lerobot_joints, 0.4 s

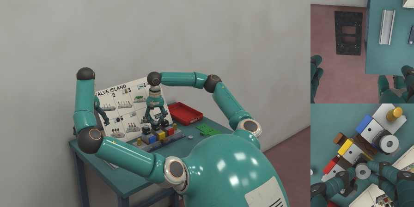R joints 142 48 -82 82 113 -98 23, 530 -40 127, -1 0 -100, 73 69 0, 16, tips 0 -18 145, 12 16 146, -12 15 146. L joints 169 86 -104 84 -61 116 -57, 470 346 261, 0 0 -100, 0 -100 0, 126, tips 0 75 145, 12 -74 147, -12 -74 147. Torso joints 320. Base. Camera -750 920 1007, 72 -54 -44, -61 -79 -3
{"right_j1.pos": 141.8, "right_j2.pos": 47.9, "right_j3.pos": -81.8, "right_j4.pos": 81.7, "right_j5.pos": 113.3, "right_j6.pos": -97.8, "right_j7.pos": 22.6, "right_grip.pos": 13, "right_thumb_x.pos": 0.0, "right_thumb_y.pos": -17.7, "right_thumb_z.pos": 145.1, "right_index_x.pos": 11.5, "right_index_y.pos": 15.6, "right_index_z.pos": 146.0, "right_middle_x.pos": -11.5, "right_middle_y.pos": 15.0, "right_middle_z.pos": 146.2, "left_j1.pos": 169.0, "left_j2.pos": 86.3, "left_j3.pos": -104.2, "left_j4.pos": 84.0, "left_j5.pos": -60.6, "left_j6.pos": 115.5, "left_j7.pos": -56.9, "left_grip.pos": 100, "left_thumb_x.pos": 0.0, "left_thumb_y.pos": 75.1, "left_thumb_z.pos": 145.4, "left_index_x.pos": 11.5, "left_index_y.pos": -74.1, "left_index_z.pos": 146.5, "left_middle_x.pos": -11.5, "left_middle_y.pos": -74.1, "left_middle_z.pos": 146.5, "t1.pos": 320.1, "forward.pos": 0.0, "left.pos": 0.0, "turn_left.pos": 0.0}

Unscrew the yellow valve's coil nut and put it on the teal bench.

{"right_j1.pos": 138.6, "right_j2.pos": 47.1, "right_j3.pos": -76.2, "right_j4.pos": 81.6, "right_j5.pos": 109.9, "right_j6.pos": -100.8, "right_j7.pos": -28.0, "right_grip.pos": 1, "right_thumb_x.pos": 0.0, "right_thumb_y.pos": -1.6, "right_thumb_z.pos": 138.1, "right_index_x.pos": 11.5, "right_index_y.pos": 5.2, "right_index_z.pos": 142.0, "right_middle_x.pos": -11.5, "right_middle_y.pos": 4.7, "right_middle_z.pos": 141.9, "left_j1.pos": 168.9, "left_j2.pos": 86.4, "left_j3.pos": -104.3, "left_j4.pos": 84.1, "left_j5.pos": -60.7, "left_j6.pos": 115.4, "left_j7.pos": -56.9, "left_grip.pos": 100, "left_thumb_x.pos": 0.0, "left_thumb_y.pos": 75.1, "left_thumb_z.pos": 145.4, "left_index_x.pos": 11.5, "left_index_y.pos": -74.1, "left_index_z.pos": 146.5, "left_middle_x.pos": -11.5, "left_middle_y.pos": -74.1, "left_middle_z.pos": 146.5, "t1.pos": 320.8, "forward.pos": 0.1, "left.pos": 0.0, "turn_left.pos": 0.0}
